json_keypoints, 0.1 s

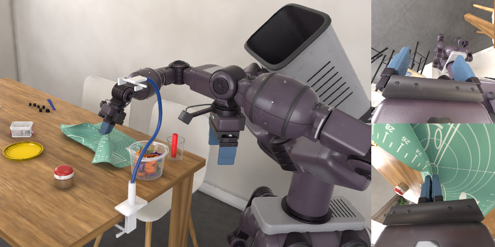R 825 -257 62, 40 29 -87, -69 -53 -49, 3. L 520 360 307, -1 0 -100, 0 -100 0, 94. Camera 770 1186 741, -17 -90 -40, -99 15 8
{"right": {"points": [776.6, -291.7, 165.8, 832.3, -250.6, 67.1, 816.7, -262.5, 55.9]}, "left": {"points": [522.1, 359.9, 426.5, 520.4, 303.4, 306.3, 520.5, 417.4, 306.8]}}

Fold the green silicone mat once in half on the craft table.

{"right": {"points": [751.9, -313.2, 157.6, 801.8, -275.7, 54.4, 783.6, -289.7, 43.6]}, "left": {"points": [522.3, 359.7, 426.2, 520.5, 303.4, 305.9, 520.7, 417.4, 306.5]}}
